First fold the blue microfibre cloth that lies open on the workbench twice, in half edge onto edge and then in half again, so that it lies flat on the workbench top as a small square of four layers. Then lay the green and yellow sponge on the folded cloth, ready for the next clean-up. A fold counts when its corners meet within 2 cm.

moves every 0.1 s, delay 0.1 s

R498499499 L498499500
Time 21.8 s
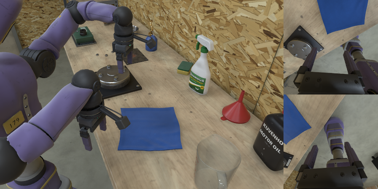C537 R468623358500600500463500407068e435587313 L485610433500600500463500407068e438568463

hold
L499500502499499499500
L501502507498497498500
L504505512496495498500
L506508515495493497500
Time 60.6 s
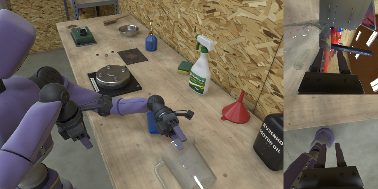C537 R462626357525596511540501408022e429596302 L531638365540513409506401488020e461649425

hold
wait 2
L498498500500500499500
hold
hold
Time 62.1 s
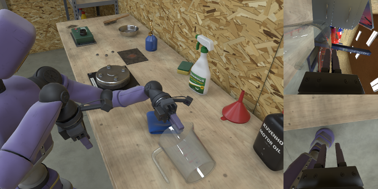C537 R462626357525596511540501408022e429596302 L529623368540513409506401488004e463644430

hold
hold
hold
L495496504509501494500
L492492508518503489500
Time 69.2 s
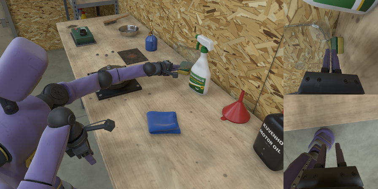C537 R462644357525596511539501408022e434621303 L548652504583524550479597487004e456640458

L492499500499500501500
L489496500498499502500
L487494501498499503500
L485494502498499504500
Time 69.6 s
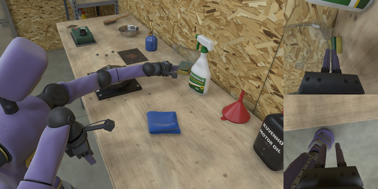C537 R462644357525596511539501408022e434621303 L546652505582527550477596485004e453638461

L484494502497499505500
L484493502497499505500
L484493502497498505500
L484493502497498505500
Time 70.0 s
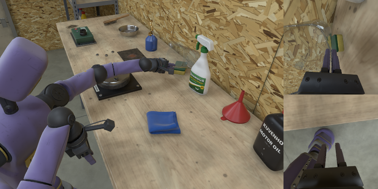C537 R462644357525596511540501408022e434621303 L540650506579536550470593481004e448633465

L484493503497499505500
L485494503497499504500
L487495502497499503500
L489495501498499503500
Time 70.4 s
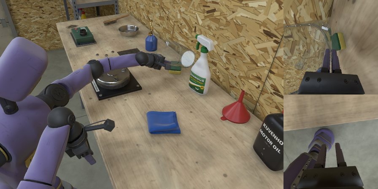C537 R462644357525596511539501408022e434621303 L535647508575544549463590475004e445629467

hold
hold
L497499499
L497499499500500500500
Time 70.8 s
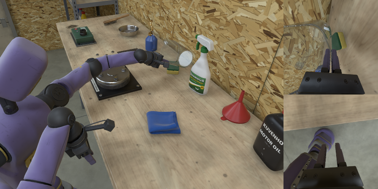C537 R462644357525596511539501408022e434621303 L533647508573547549461588474004e444629467

hold
hold
L497493502500499499500
L498488506501498498500
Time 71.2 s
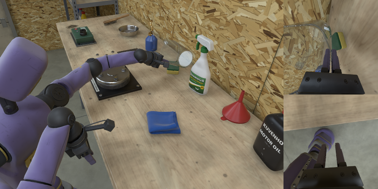C537 R462644357525596511539501408022e434621303 L533646509573547549461588473004e445629466

L496493513504497495500
L493501520506496493500
L491504524506495492500
L491505523506495492500
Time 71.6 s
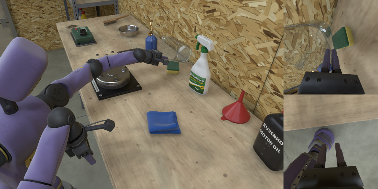C537 R462644357525596511539501408022e434621303 L532645517574537556471593477004e445630466

L493508515504497495500
L494511508502498498500
L495511503
L496508499
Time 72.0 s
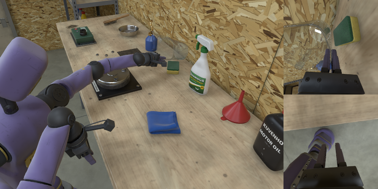C537 R462644357525596511539501408022e434621303 L530650523573532560476595480004e446632466

L495501495499500501500
L493496490498500503500
L492493487496500504500
L491492486495501505500
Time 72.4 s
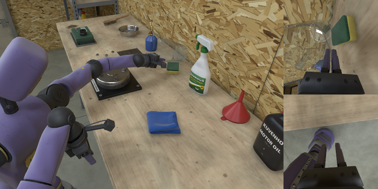C537 R462644357525596511539501408022e434621303 L529650520572537559472593476004e444629467

L491492485495501506500
L491493485495501507500
L491492485494501507500
L492492485495501506500
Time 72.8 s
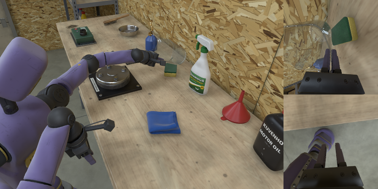C537 R462644357525596511539501408022e434621303 L526647514568549555462587469004e441624468

L493493486495501506500
L493493488495501506500
L493494489496501505500
L494495491497500504500
